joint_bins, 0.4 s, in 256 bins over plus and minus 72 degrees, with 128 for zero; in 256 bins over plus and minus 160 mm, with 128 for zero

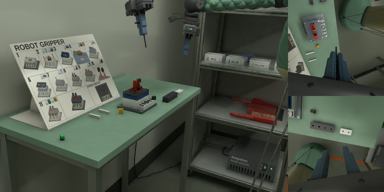R joints 83 36 -94 117 -102 81 35, 661 -32 1005, 6 7 -100, 73 -68 0, 30. L joints 100 51 -104 114 110 -90 -28, 643 222 1104, -34 -1 -94, -94 -2 34, 3. Torso joints 775. Base. Camera -242 906 1224, 74 -59 -32, -61 -79 4

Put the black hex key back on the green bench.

118 127 133 136 108 91 104 70 127 144 126 135 139 151 182 0 128 128 128 128
